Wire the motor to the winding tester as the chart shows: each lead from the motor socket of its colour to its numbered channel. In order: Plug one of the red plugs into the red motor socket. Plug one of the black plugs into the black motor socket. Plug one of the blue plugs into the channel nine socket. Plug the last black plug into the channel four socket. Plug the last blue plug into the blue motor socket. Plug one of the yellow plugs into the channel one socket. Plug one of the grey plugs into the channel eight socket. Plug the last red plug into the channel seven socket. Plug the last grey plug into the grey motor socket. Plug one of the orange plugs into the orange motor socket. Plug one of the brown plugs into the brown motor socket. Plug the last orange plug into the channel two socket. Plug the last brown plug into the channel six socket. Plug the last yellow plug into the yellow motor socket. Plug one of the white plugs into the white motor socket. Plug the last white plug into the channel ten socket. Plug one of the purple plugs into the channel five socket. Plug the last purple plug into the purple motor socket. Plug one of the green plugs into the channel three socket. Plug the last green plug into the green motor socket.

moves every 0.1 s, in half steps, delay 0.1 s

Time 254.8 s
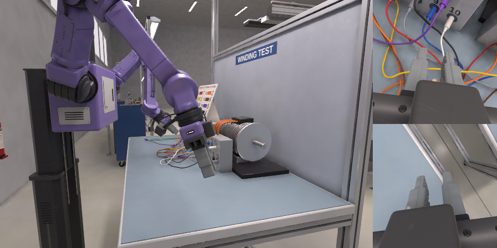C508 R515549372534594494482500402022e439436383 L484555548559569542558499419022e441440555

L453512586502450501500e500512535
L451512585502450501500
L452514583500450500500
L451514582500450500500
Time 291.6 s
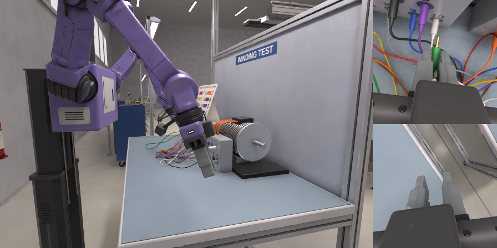C508 R515549372534594494482500402022e439436383 L498554547548586515528501404011e433435561

L533498359
L533498359500502500500
L533500359
L533500359500504500500
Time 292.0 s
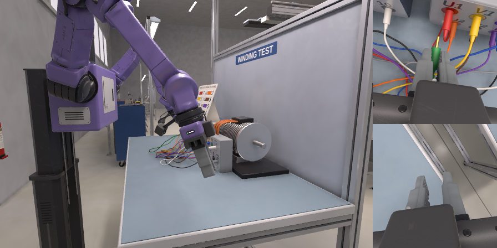C508 R515549372534594494482500402022e439436383 L503554523548587514527500404011e441437546

L533500359
L540506372
L549522394498502499500
L555534428
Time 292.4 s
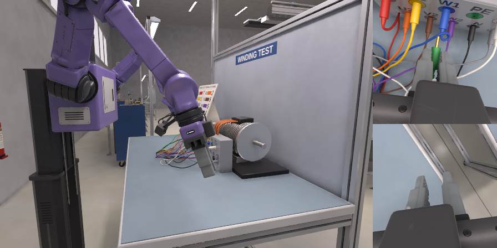C508 R515549372534594494482500402022e439436383 L510554500548587514525501403011e447443534

L552538464
L540530491
hold
L509506505
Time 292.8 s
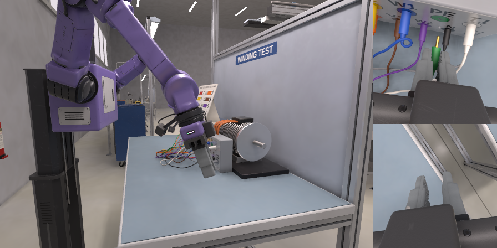C508 R515549372534594494482500402022e439436383 L518560491548587513525500403011e453452528

hold
R498500499
hold
hold
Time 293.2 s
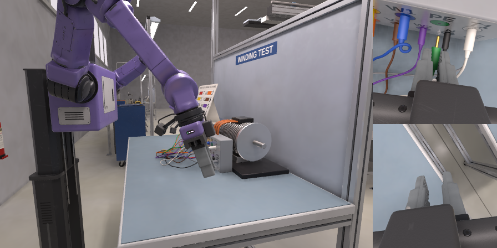C508 R515549372534594494482500402022e439436383 L519561491549586512525500403011e454453528

hold
L502500501
L502500501
hold
hold
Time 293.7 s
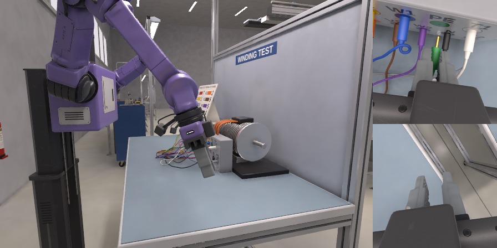C508 R515549372534594494482500402022e439436383 L519561492549586513525500403011e454453528

hold
L507500504
L515500507499500497500
L521500508
L522500506
L522500506
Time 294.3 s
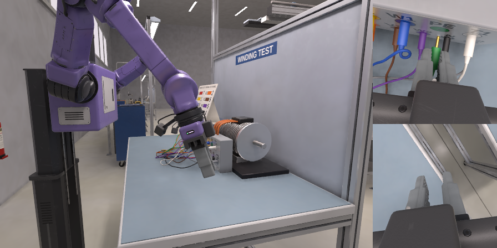C508 R515549372534594494482500402022e439436383 L521561492549586512525500403011e454453529

L525500506
L526498507
L528500508501500498500
L530500509
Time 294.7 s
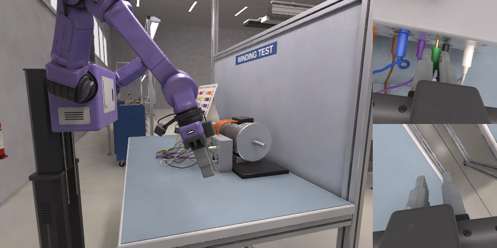C508 R514549372534594494482500402022e439436383 L524561493549586512525500403011e455455530

L528500508
L526500507
hold
hold
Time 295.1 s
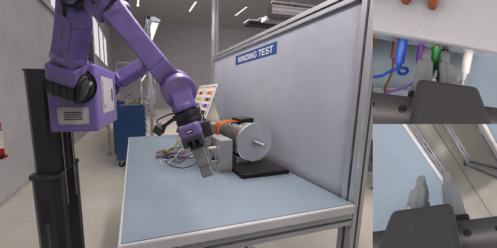C508 R514548372534594494482500402022e439436383 L527561494549587512525500403011e457457531

hold
L506500501e495494490
L496500500e491488488
L494500499e493488489
Le496494495
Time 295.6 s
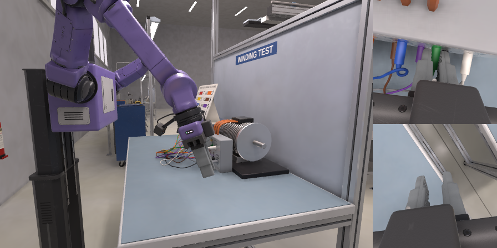C508 R514549372534594494482500402022e439436383 L527561494549586513525500403011e456456530

hold
hold
hold
hold
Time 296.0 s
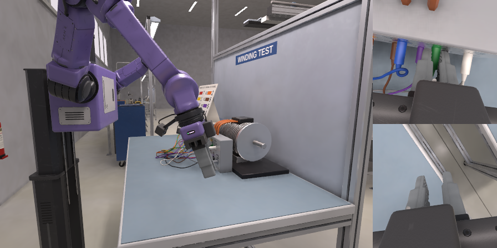C508 R515549372534594494482500402022e439436383 L527561494550585513525500403011e456456529

L494498499499500502511
hold
L496498500
hold
L494488499
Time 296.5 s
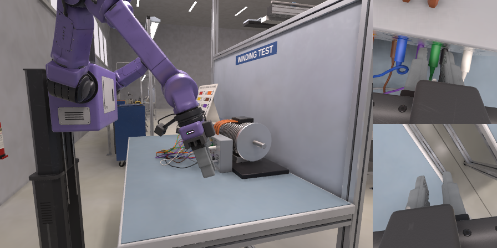C508 R514549372534594494482500402022e439436383 L526561494550586512525500403022e455455529

L481466496
L465442493
L451424492
L438420502502496501500e450432517
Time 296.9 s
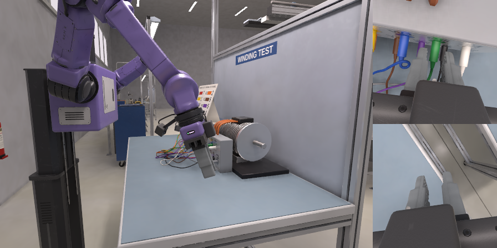C508 R515549372534594494482500402022e439436383 L524556493550586512525500403022e453452530

L426428518502494501500e442428523
L415442540501490503500e437430532
L405456557499486502500
L404464566499484502500
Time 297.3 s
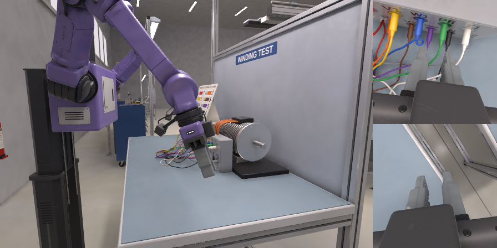C508 R515549372534594494482500402022e439436382 L512544495549586514527500404022e444440534

L410472565499484502500
L425478555501486503500
L442484542501490503500
L460490527501492503500
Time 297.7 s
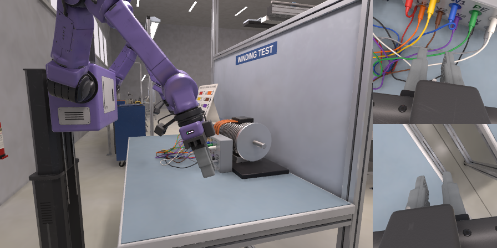C508 R514549372534594494482500402022e439436382 L497539505548586517535499406022e434431541

L479496515
hold
hold
hold
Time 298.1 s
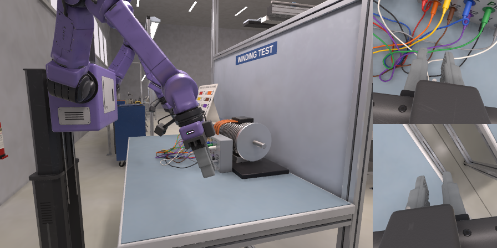C508 R515549372534594494482500402022e439436382 L492537509546587519538500408022e430429544

hold
hold
hold
hold
